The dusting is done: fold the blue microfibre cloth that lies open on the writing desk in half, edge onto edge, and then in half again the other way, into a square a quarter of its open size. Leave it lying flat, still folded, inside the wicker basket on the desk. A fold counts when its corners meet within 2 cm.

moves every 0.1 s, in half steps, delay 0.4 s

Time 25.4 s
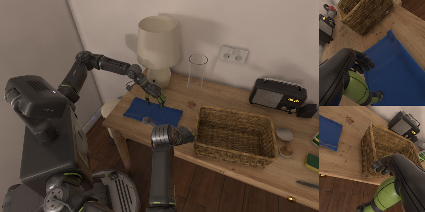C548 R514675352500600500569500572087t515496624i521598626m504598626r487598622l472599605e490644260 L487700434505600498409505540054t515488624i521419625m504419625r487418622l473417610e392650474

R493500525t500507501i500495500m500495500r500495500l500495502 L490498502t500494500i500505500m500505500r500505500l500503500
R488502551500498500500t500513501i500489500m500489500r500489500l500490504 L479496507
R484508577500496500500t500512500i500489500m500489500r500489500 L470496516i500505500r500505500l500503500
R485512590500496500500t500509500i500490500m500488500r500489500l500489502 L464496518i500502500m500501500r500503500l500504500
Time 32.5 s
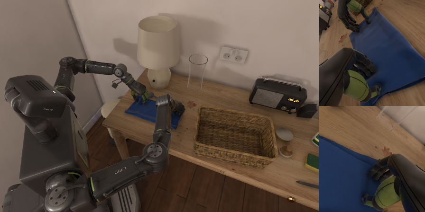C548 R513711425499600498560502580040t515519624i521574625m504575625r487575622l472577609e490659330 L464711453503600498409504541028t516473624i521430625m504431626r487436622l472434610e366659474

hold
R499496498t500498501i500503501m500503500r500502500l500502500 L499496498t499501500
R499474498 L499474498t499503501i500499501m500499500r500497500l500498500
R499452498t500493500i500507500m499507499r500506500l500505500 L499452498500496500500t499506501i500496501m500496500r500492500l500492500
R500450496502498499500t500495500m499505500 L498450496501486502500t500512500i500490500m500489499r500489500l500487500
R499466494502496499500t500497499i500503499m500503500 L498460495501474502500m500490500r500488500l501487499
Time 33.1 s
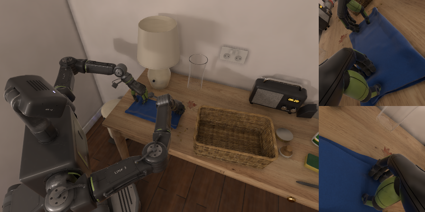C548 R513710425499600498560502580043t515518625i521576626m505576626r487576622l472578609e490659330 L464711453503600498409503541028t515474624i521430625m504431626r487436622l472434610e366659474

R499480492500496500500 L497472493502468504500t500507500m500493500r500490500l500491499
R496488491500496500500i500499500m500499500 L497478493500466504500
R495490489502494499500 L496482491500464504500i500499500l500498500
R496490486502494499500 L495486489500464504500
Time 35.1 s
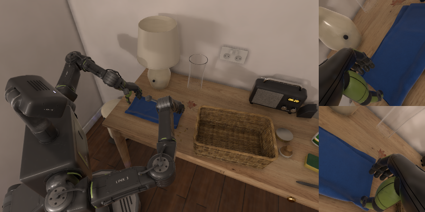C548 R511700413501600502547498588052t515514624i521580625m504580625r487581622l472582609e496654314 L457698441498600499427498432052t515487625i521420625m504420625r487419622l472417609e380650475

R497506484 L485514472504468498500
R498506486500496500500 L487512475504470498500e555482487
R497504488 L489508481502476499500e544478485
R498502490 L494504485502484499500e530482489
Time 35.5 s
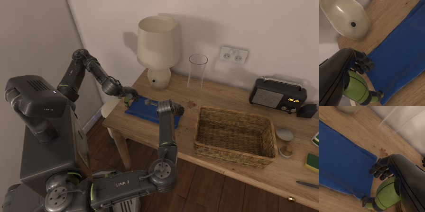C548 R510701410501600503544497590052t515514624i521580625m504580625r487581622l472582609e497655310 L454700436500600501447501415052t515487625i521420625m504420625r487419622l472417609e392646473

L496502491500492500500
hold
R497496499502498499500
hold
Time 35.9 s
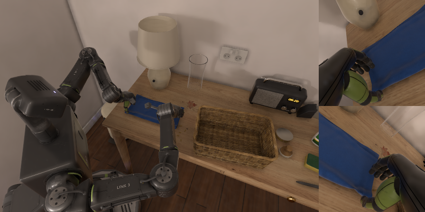C548 R510702407501600503542497591052t515514624i521580625m504580625r487581622l472582609e498656308 L452703432501600503463504407052t515487625i521420625m504420625r487419622l472417609e402643471

R499498498500500500500
hold
R499500498 L499502498
R501516502 L501518502e502498499
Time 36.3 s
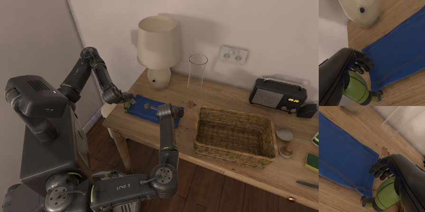C548 R510702407501600503541496591052t515514624i521580625m504580625r487581622l472582609e498656307 L452703432501600503465503407052t515487625i521420625m504420625r487419622l472417609e402643470

R503534507 L502534505e502498499
R502536505 L502534505e503506501
R500530500 L501528502e506510499
R499518498 L499518498
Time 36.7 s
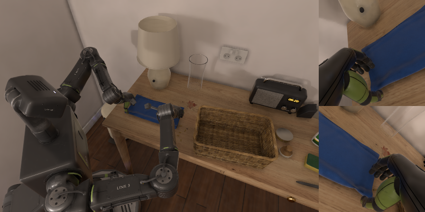C548 R510704408501600503542497591052t515514624i521580625m504580625r487581622l472582609e498657308 L452705432501600503464503407052t515487625i521420625m504420625r487419622l472417609e402643470

R498514496 L498514496
hold
R499504498
hold
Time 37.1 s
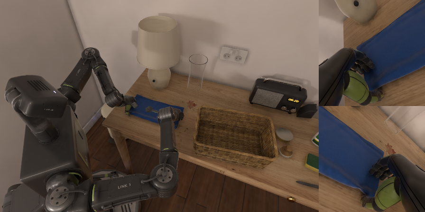C548 R511711409501600503542497591052t515514624i521580625m504580625r487581622l472582609e498661309 L452711433501600503464503407052t515487625i521420625m504419625r487419622l472417609e403644470

hold
R500502500t500501500i500499500r500495500l500496500 L500504500t500499500r500504500l500504500
R501502502t500507500i500496500m500498500r500494500l500495500 L501504502t501492499i500504500m500502500r500506500l500506500
R502502504t500505500i500495500m500496500r500496500l500496500 L500504504496500502500t500495500i500505500m500504500r500504500l500504500
R502502504495500502500t501511499i500494500r500496500l500497500 L501502506495500502500t500494499i500503500m500501500r500504500l500503500
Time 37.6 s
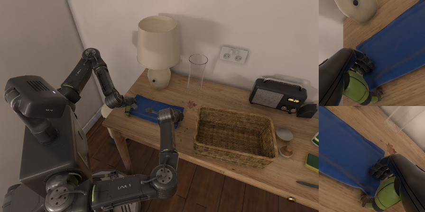C548 R511711409502600504542496591051t515514624i521580625m504580625r487581622l472582609e498661309 L452712433502600504464504407052t515487625i521420625m504419625r487419622l472417609e404644470

R504500505489500505500t502525494i500486498m500493499r500496500l500496500 L501502506489500505500t501482497i500510499m500505500r500504500l500503500
R502498505484500507500t504538487i499478495m501489498r500495500l501495500 L502500505484500507500t503467490i500518497m500509499r500504500l500504500
R502500505482500508500t503534486i499478494m501487497r500494500l501494500 L502500505479500507500t504463485i500522495m500511498r500504500l500504500
R502498505482500508500t502518492m500489498r500493500l500493500 L501500506479500507500t503473488i500520495m500512498r500506500l500506500
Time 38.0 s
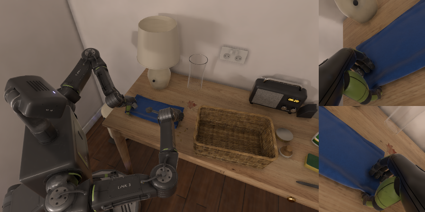C548 R511711410501600502542498591038t516522624i521575625m504576625r487575622l472577609e497661311 L453711434501600502464502407041t515480624i521424625m504424624r487425622l472423609e402644471

R502496505482500508500t501509497i500489497r500493500l500493500 L501498506482500508500t501488496m500509499r500507500l500508500
R502496505483500510500t500505499i500490498m500496501r500495500l500494500 L502498504482500508500t500493498i499511497r500506500l500507500
R503498507486500508500t500504500i500491499r500496500l500495500 L502498505483500505500t500494498i499511497m500504500r500506500l500506500
R502498505487500506500t500506498i500490498m500497500r500496500l500496500 L502498505485500505500t500495499r500505500l500505500
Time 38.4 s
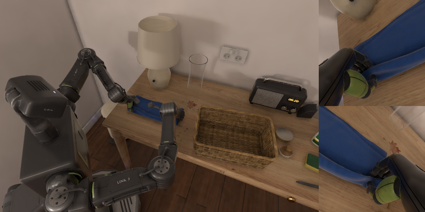C548 R512711411495599489542512590003t517546618i520563623m504563622r488566622l472569609e495659318 L453711436496599489465488407001t518452617i521437623m504436622r487432622l472429609e395646473

R501500506t500508497i500489497m500496499r500496500l500496500 L501500506m500503500
R501502506t500512495i500487496m500495499r500496500l500497500 L501502506t501490496i500513496m500504499r500503500l500503500
R502502504t502523488i499481493m500492498 L502502504t502480490i499518494m500507498
R502502504t502525486i499480492m500492497l500498500 L502502504t502479489i499519493m500507498
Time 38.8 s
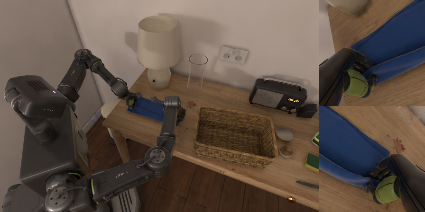C548 R513710412490597479541523588003t517544620i521561625m504561624r488561622l472563609e492658327 L454711437492597479466477409000t517453618i521438624m504439623r487438622l472436609e391647474

R502502504t502526486m500492497r500499500 L501504506t502478488i499520492m501508497r500501500l500501500
R502504505t502527485i499479491m501492496r500498500l500498500 L501504506t503477487i500521492m501509497r500502500l500502500
R502504504502500499500t502527485m501491497 L500504504502500499500
R502504504i498478491r500498500l500498500 L502506504r500502500l501502500
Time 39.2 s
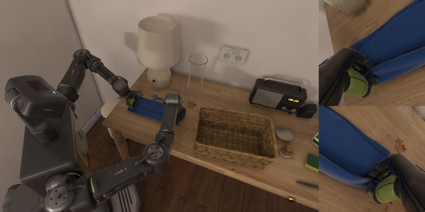C548 R513710414490597478541524588001t518544620i521561625m504559624r488557622l472560609e491658329 L454711438492597478466476409000t517453619i520438625m504440624r487441622l472439609e390647474

R500504500502500499500t502527485 Lt502476486i497521491m500509496r500502500l501502500
R500504500i497477491m500490496r500499500 L500504500t501475486i496521491
Rt502528484r500499500l500499500
Ri500476490r500499500 L498506501501500502500i499523491l500501500
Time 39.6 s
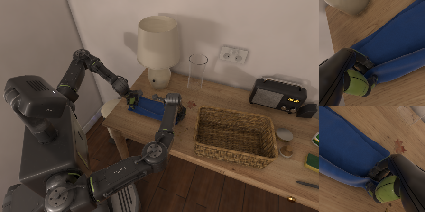C548 R513710415490597479541523588000t519544620i522561625m505558624r488555622l472557609e490658330 L455711439492597479465477409000t519453619i523440625m505442624r487443622l472441609e389648474

Rt504529484m501491496r500499500l500498500
Ri504476490r500499500 Lr500501500
Lt501474485m500509496l500501500
Rt503529483i502475489m501490495r500499500 Lm500508497
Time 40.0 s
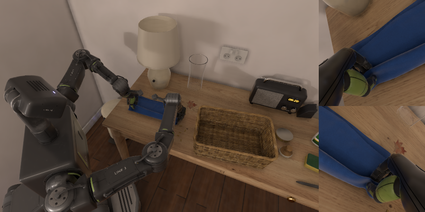C548 R513710415490597480540522589000t516544621i515561625m504557624r488554622l472556609e490658330 L455711439493597479465478409000t517453619i519439625m504442624r487445622l473443609e390648474

Rt501530482m500490495r500499500l501499500 Lr500501500
Li495523490m501508497l500501500
Rt503529483i501474489r500499500 Lr500501500
Lt500473485
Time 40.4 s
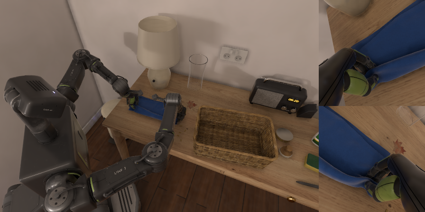C548 R514710415491597480541522589000t519545621i524560626m505556624r488553622l472555609e490658330 L455711440492598479465478409000t521453620i525440626m504444623r487446622l473444609e389648474

hold
Rm501491496 Li497524490
Lt501473484i497525489m500508496r500501500l500501500
hold
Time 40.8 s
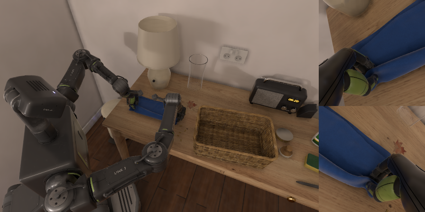C548 R514710415491598480541522589000t519546621i520561626m503555624r488552622l473554609e490658330 L455711439493598479465478409000t520453620i523439626m504445623r487447622l473445609e390648474

R499498498504500498500 L498500501503498501500
R499486503509500496500 L497486503510498498500
R501468508516500493500 L501468506517500495500e508480494
R505450511526500489500 L505452511525500491500
R506442515529500487500t501529483 L508444514530500489500
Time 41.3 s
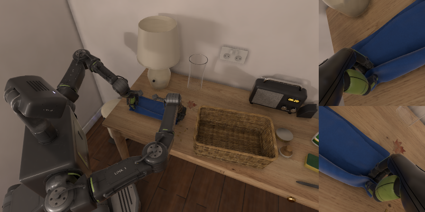C548 R514710415491598482541520589000t519546621i521561626m503555624r488552622l473554609e491658329 L455710440493598481465480408000t519452620i522438626m503445624r487447622l472446609e390647474

R506444519531500486500 L510446517532500488500
R509450525531500486500 L510450524530500489500
R512454527529500487500r500499500l500499500 L512454527530500489500
R513456529529500487500i498472488 L514456531532500488500
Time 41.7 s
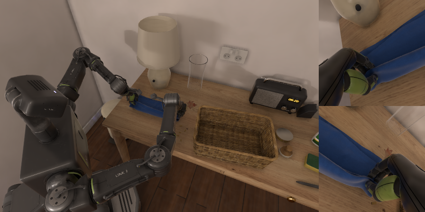C548 R515702419498600497542504591000t519546621i521562626m503555624r488552622l473554609e493655323 L456702443499600497464496407000t519452620i522438626m503445624r487448622l472446609e392643473

R513460534531500486500m501491495 L515460533532500488500
R516464537531500486500 L516464537530500489500e502484495
R519468542530500484500t501529483 L519468542530500489500i498527489e502490495
R520474546527502486500m501491496 L520472546530500489500
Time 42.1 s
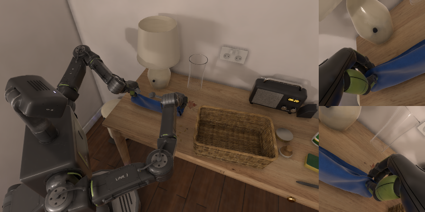C548 R518690427509597522540476588000t520547621i522562627m503555624r488551622l473553609e495655319 L460691451509597522465524409000t519451620i522438626m503445624r487448622l472446609e393640472

R521480548524500490500 L521480548525500491500
R519486542518500492500 L517486543518498492500
R514490531513500494500m501490495r500499500l500499500 L514492531513500494500m502509496
R507492516507500497500i497470487 L508494518507500497500
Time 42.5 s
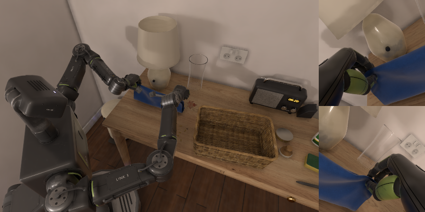C548 R523684437519589541537455581000t520548621i522563627m503554624r488551622l473553609e494657322 L465684462516589542468545417000t518451620i517437626m503445624r487448622l472446609e393638471

hold
R499496498
R499498498502502499500t501529482 Lt502474484
R499498498
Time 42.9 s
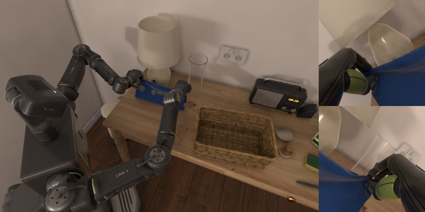C548 R526682444522585548535448578000t520548621i522563627m503553624r488550622l473552609e492659327 L467683468519585549470552420000t518451620i517437626m504445624r487448622l472446609e392639472

Li503528488r500501500
Ll500501500
hold
hold
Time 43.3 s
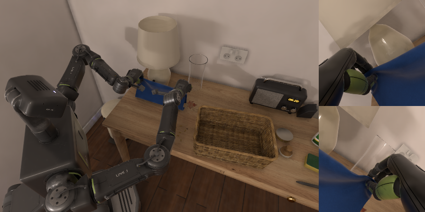C548 R526683444522585548536447577000t520548621i521563627m503553624r488550622l473552609e492660327 L467683468519585549470553420000t519451620i517437626m504445624r487448622l472446609e392639472

hold
hold
hold
hold
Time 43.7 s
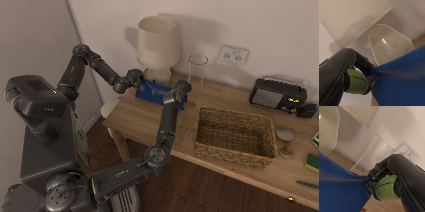C548 R526682444522585548536447577000t520548621i521563627m503553624r488550622l473552609e492660327 L467683468519585549470553420000t521451620i520437627m505445624r487448622l472446609e392639472

hold
hold
hold
R496510491 L496510491
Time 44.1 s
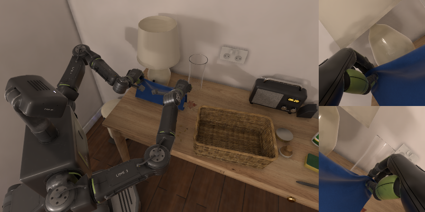C548 R526682444522585548536447577000t520548621i521563627m503553624r488550622l473552609e492660327 L467683468519585549470553420000t521451620i520437627m505445624r487448622l472447609e392639472

R492524482 L492524482
R488538473495500502500 L489538474495500502500e518506496
R487544466487500506500 L488544468487500506500
R484546463478500510500 L485544465479500507500
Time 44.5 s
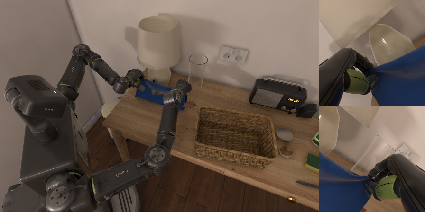C548 R525684443522585548536447577000t520548621i521563627m503553624r488550622l473552609e492660327 L467685467519585549470553420000t521451620i520437627m505445624r487448622l472447609e393640472

R483544462473500514500 L483544466472500510500
R481540462472498515500 L484540468470500511500
R482538464471498513500 L485536467470500511500
R485534467471500513500 L485534467470500511500
